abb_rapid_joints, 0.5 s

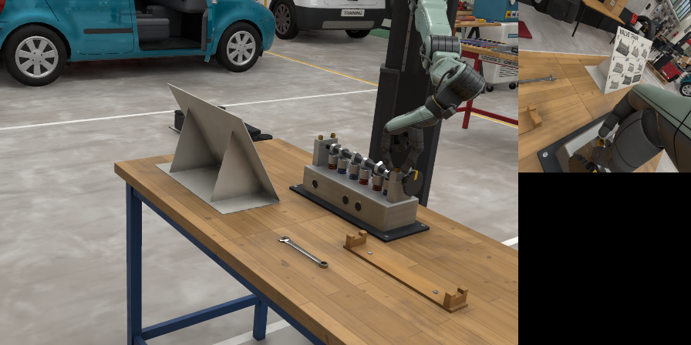R joints -8 66 29 -36 -105 104, 796 -28 1045, 0 0 -100, -22 -98 0, 8, tips 19 37 148, 22 74 150, 8 54 75, -13 52 68. Torso joints 703. Base. Camera 2314 -58 1549, -92 -20 -35, -23 97 7
MoveAbsJ [-7.6,65.7,28.6,-36.0,-105.3,103.9], vmax, fine, tool0;
g_MoveTo 7.9;
Set_thumb [18.8,37.0,147.9];
Set_index [22.2,73.7,150.1];
Set_middle [8.5,54.3,75.3];
Set_ring [-13.4,52.0,67.6];
Set_torso [703.3];
Set_base [0.0,0.0,0.0];

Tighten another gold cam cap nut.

MoveAbsJ [-7.7,58.3,44.1,-38.0,-105.7,90.5], vmax, fine, tool0;
g_MoveTo 8.4;
Set_thumb [19.0,36.3,147.9];
Set_index [21.0,76.4,150.1];
Set_middle [7.5,52.7,86.8];
Set_ring [-13.4,49.0,78.2];
Set_base [-0.1,0.0,0.0];
